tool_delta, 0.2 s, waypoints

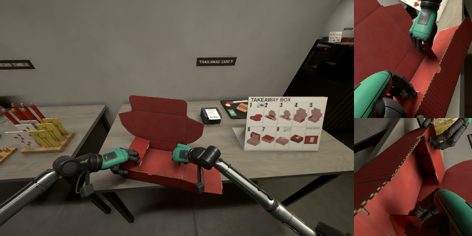R 25 539 354, 9 85 52, -98 -2 20, 0, tips 16 42 123, 21 55 126, 1 51 124, -13 48 121, -27 48 109. L -199 503 281, 18 97 15, -74 23 -63, 38, tips 17 -27 123, 20 -77 126, 4 -84 125, -13 -88 122, -28 -90 109. Base. Head -5 35. Camera 1368, 0 63 78, 100 -1 0

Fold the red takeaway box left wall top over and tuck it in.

R508497511501503499500t505538477i498476488m503490494r501494497l500500500 L499498502500500500536t497531500i501490500m500496501r500500500l500500500 B500500500
